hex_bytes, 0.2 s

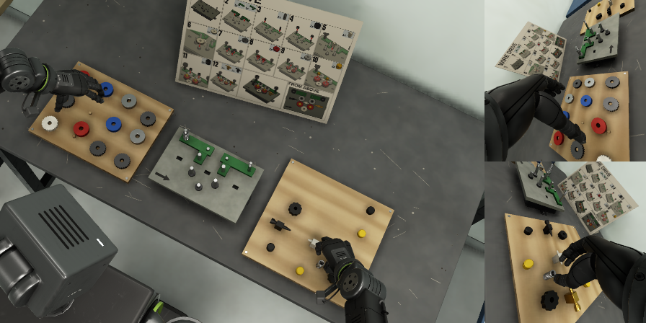R 293 1329 275, -1 100 2, -23 -3 97, 24, tips 13 21 105, 20 58 105, 5 58 105, -8 33 56, -18 33 50. L -281 1252 614, 0 100 0, -95 0 -30, 81, tips 13 10 103, 18 -89 104, 3 -90 105, -11 -90 102, -24 -88 86. Base. Camera 1396, 7 93 36, 100 -8 0

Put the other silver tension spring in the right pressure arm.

7F87FF811800800800B35800800800800800800800800800800800800800800800800800800800800800000800800800800800800800800800800800800800800800800800800
